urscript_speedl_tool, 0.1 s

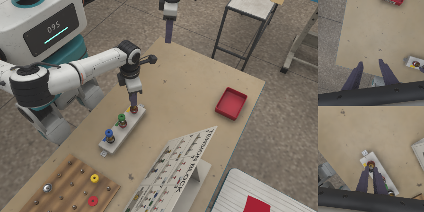R -75 818 581, 0 100 0, 31 0 -95, 13. L 64 696 828, 0 100 0, -11 0 -99, 50. Base. Camera 915, 3 83 56, 100 -3 0

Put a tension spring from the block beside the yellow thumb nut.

speedl(in_tool([-0.056, 0.052, -0.086, 0.00, 0.00, 0.00]), a=5) # right
rq_move(234) # right
speedl(in_tool([0.000, 0.000, 0.000, 0.00, 0.00, 0.00]), a=5) # left
rq_move(155) # left
set_base([0.000, 0.000, 0.00])
